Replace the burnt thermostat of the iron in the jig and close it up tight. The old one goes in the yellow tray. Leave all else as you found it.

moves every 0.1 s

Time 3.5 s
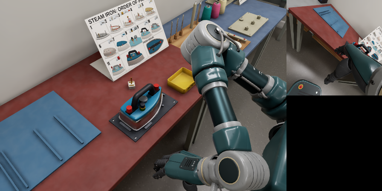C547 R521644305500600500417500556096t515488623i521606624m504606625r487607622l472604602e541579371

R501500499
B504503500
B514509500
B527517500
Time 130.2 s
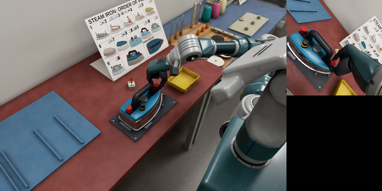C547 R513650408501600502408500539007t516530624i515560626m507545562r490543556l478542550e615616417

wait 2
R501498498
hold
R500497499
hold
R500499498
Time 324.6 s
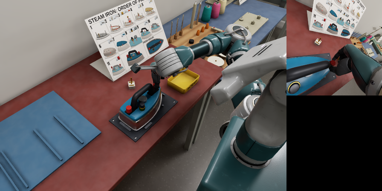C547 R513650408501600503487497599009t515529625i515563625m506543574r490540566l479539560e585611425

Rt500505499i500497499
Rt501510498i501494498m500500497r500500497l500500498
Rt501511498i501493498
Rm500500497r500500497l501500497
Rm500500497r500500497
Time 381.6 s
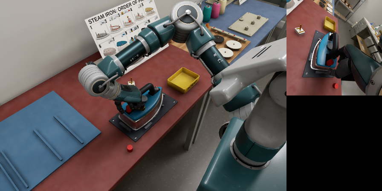C547 R488650377501600500588499547024t515519624i516571625m507543574r490540566l479539560e531580402

R499500500500495500500i500502500e500492495
R499500500500487500500i501502500e502483490
R500500500500482500500i501502500e503479487
R500500501500481500500i501502500e504483490
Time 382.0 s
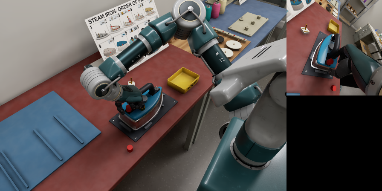C547 R488650377501600501580499560025t515519624i514574625m507543574r490540566l479539560e532574398

R499500502500480501500
R498501502500480501500i502502500
R498501502500484500500
hold
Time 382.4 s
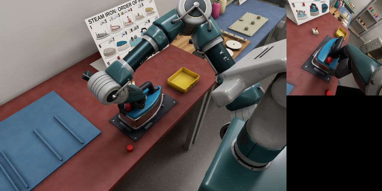C547 R488649377501600502562498578025t515519624i514575625m507543574r490540566l479539560e534571397

R497502502499497500500i503501501
hold
Ri504501501
Rt500505500i502495500
R498502501i501494500
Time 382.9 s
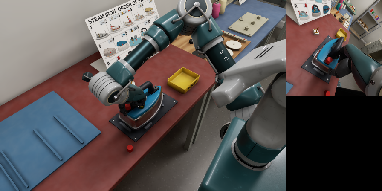C547 R488649377501600502561498579022t515521624i514574625m507543574r490540566l479539560e534571397

R499501500500499500500t500505500i501494500
R498501499500500501500t500504500i501494500
R498500499t500504500i501494500
R498500499500500500500t500504500i501493500
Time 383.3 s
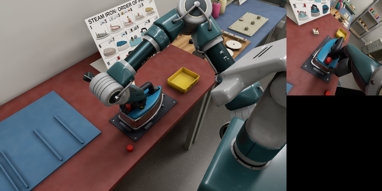C547 R489649376500600503562498579014t515526624i515568626m507543574r490540566l479539560e534571397

R499500499500500500500t500504500i501494500
R500500499t500504500i501495500
R501499500500500500500t500504500i500501500
Rt500504500
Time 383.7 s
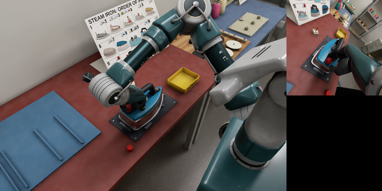C547 R489649376500600503562497578006t515531624i515561625m507543574r490540566l479539560e534571397

Rt500505500
Rt500505500
R501500499t500505500
R501500499500501501500t500505500
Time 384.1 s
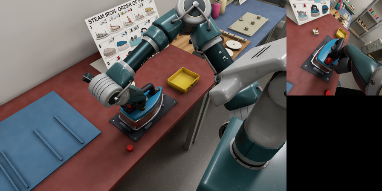C547 R489649376500600503562497578000t516537625i515562625m507543575r490540566l479539560e534571397

Rt500505500
R500500499500500500500t500505500
Rt500503499i501497500
R500500499t501514494i502486495m499500497r500500498l501501498
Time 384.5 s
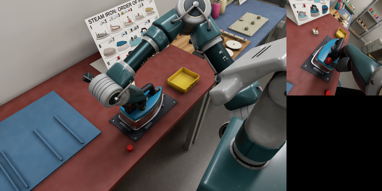C547 R489649376500600504562497578000t515542624i516561625m507543574r490540566l478539560e534571397

Rt502524488i504475490r500500497
Rt503524488i504475489m500500497r500500497l501500497
R499499498t505523488i505475488m500500497r500500497l501500497
R499499498t505521489m500500497r500500497
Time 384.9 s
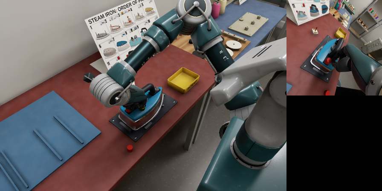C547 R489650376500600504562497578000t513548621i516556624m506543570r490540562l479539556e534571397

Rm500500497r500500497l500500498
R500499498m500500497r500500497l500500498
Rt502494503i500502501m500500506r500500505l500499505
Rt502495503i500500502
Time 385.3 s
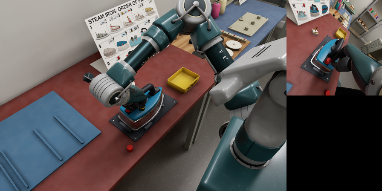C547 R489649376500600503562497578000t514546623i516558625m506543571r491540563l479539557e534571397

Ri500499501
R501500499i500495500
R501500499i501493499
hold
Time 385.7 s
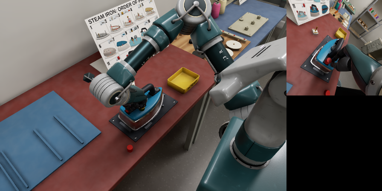C547 R489649376500600503562497578000t515542625i516555626m506543575r490540566l479539560e534571397

Rt501510496i502489496m500500498r500500499l500501499
Rt502516494i503485494m500500497r500500497l501500497
Rm500500497l501500497
Rt502515494i502484493m500500497r500500497l501500497
Rt502515494i502482492m500500497r500500497l500500497
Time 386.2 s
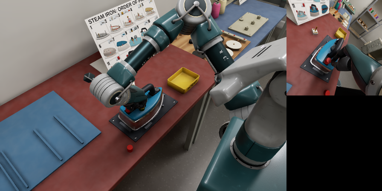C547 R489649376500600503562497578000t514547623i516553625m506544571r491540563l480539557e534571397

Rt504518492i504480490m500500497
R501499498t505521490i505477488m500500497r499500497l500500498
R500500499t505521489i504476487m500500497r499500497l500501498
Rm500500497l500501498
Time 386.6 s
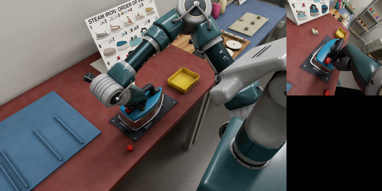C547 R489649376500600503562497578000t510550622i517550624m506544567r490540559l479539554e534571397

Ri504479489m500500497r500501498l500501498
Rt508518491m500500497
Rm500500497r500501499l500501499
R499498498t508517492i503481490
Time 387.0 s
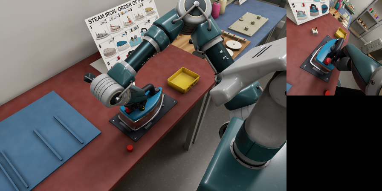C547 R490650376500600503562497578000t509551621i518548623m506545565r490541557l478541552e534571397

R500496497499501500500t507505497i501492495m500499501r500500501l500500501
R502492497t506485503i499510501m500499505r500499506l501499505
R503486497499504500500t505473503i497522502m500499508r500499505l500499504
R502482498499506500500t506474503i498523503m500500505e508487494
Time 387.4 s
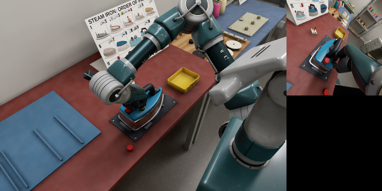C547 R490646375500600502564498576000t512539623i517556624m506544570r490540561l479540555e535569397

R500477499499509500500i498515502r500500502l500500502e508481488
R499474499499512500500m500500502r500500502
R499480499499515500500r500500502
R499488500500517500500r500500502l500500502
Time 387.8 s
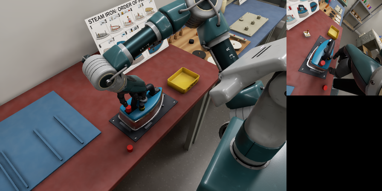C547 R490637375500600500577500564020t515523624i515571626m506544573r490540564l478540557e538564393

R498493501500518500500m500500501r500500502
R498496500500519500500l501499502e497499497
R499497500500519500500
R499497500500518500500
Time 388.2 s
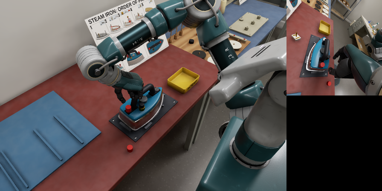C547 R489635376500600500592500540020t515522624i515571626m506544574r490540566l479539560e537563392

R498498500500518500500
R498499500500519500500
R499499500500519500500
R499499500500518500500
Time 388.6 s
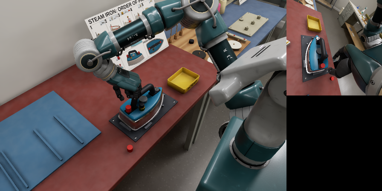C547 R488634376500600500599500513020t515522624i515571626m506544574r490540566l479539560e536564393

R499499501500518500500
R499499501500518500500
R499500500500518500500
R498500500500519500500
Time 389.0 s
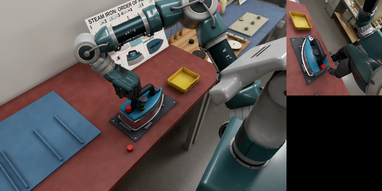C547 R487634377500600500599500486020t515522624i515571626m506544574r490540566l479539560e537565394

R498500500500519500500
R499500500500518500500
R499500500500518500500
R498500501500518501500
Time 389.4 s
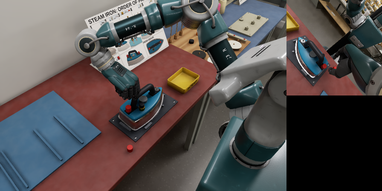C547 R487634378501600500591499459020t515522624i515571626m506544574r490540566l479539560e538566396

R498501501500518501500e506507510
R499501500500518500500e507512515
R499502500500519500500e508513516
R499502500500519500500
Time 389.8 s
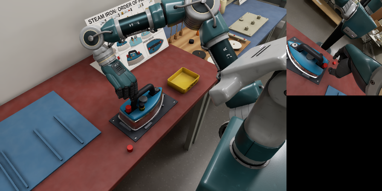C547 R486635379500600500576500435020t515522624i515571626m506544574r490540566l479539560e542570402

R499503499500518500500e509512514
R499505499500518500500
R500509500500518500500e512512513
R500511499500518500500e512514515
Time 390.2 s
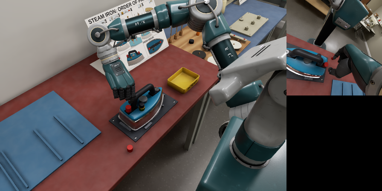C547 R485637379501600500555500417020t515522624i515571626m506544574r490540566l479539560e546574407

R500511499500516501500
R500509500500514501500e510512511
R501507499500510500500
R501505498500506500500e505510507
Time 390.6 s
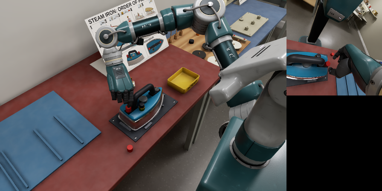C547 R485642379500600500537500407020t515522624i515571626m506544574r490540566l479539560e551579412

hold
R500500498500501500500
hold
hold
R501500499
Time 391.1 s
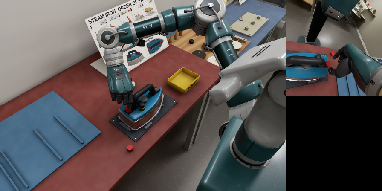C547 R485642379500600500534500406020t515522624i515571626m506544574r490540566l479539560e551580413

R501502499
R501503498
R501504498
R502505499
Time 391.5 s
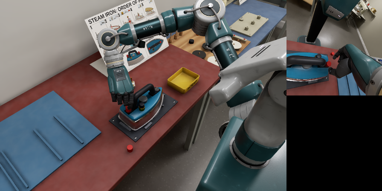C547 R486644379500600500534500406020t515522624i515571626m506544574r490540566l479539560e551580413

R502506499
R501506498
R500505498
R500505498
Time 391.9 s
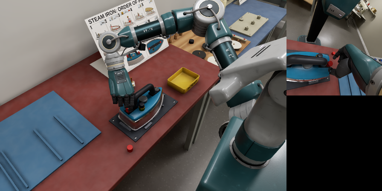C547 R486646379500600500534500406020t515522624i515571626m506544574r490540566l479539560e551582413

R500505498
R501505498
R501505499
R501506499
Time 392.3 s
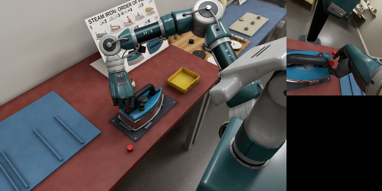C547 R486649379500600500534500406020t515522624i515571626m506544574r490540566l479539560e551583414

R500506499
R500504499
R500503498
R501502498501500500500
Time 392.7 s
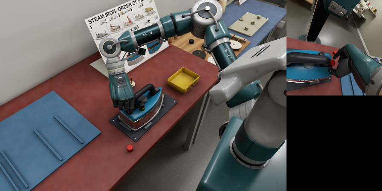C547 R486651379500600500534500406020t515522624i515571626m506544574r490540566l479539560e551583414

hold
hold
Rt500501501i500496500
Rt500504501i500493500
Rt500504500
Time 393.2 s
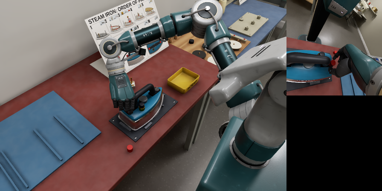C547 R486651379500600500534500406017t515523625i515568626m506544574r490540566l479539560e551583414

Rt500506500i500493500
Rt500506500i501493500
Ri501493500
Rt500505500i500498499
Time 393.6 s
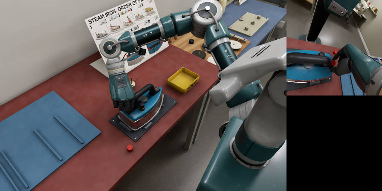C547 R486651379500600500534500406008t515530625i516562627m506544574r490540566l479539560e551583414

Rt500503499i501494498
Rt500507498i501490497m500500499r500501499l500500499
Rt501511497i502486496m500500497r500500497l500500497
Rt501512496i502485495
Rm500500497r500500497l501500497
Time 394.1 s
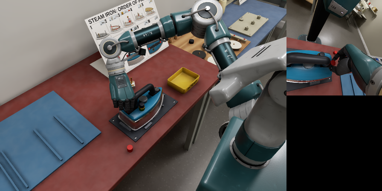C547 R486651379500600500534500406006t515531624i515560626m506544572r490540563l479539557e551583414

Rm500500497r500500497l501501497
Rm500500497r500500497
Rm500500497r500500497l500500498
Rm500500497r500501497l500500498
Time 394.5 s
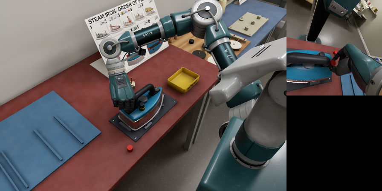C547 R486651379500600500534500406006t515531624i515560626m506544568r490540559l479540554e551583414

hold
Rm500500497r500501498l500501498
hold
Rm500500497r499501499l500501499
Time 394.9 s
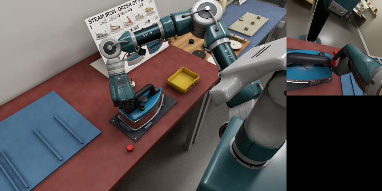C547 R486651379500600500534500406006t515531624i515560626m506544564r490541557l479541552e551583414

hold
hold
Rm500501499r500502499l500501499
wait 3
Rt500507498i501493498m500500501r500500501l500500501
Rt500496500i500504500m500500502r500499502l500499502
Rt500495500i500505500m500499503r500499502
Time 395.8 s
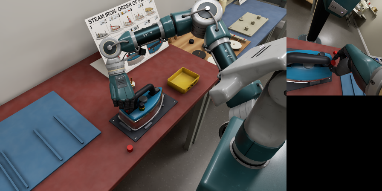C547 R486651379500600500534500406010t515529624i515563626m507545564r490542557l478541552e551583414

Rt501496500r500499502l501499502
Rm500500502r500500502
Ri499500500m500500502r500500502
Rt501501500i499499500l500500501
Rt501505499i500494499m500500502r500500501l500500501
Rt501512498i502488498r500500501l500500501
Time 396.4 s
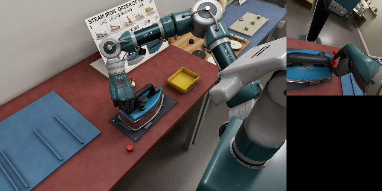C547 R486651379500600500534500406011t517528624i515564626m507544567r490542560l478541554e551583414

Rt500515497i502484497
Rt497513497i502485496
Rr500500501
Rt497513496i503486495m500500501l500500501
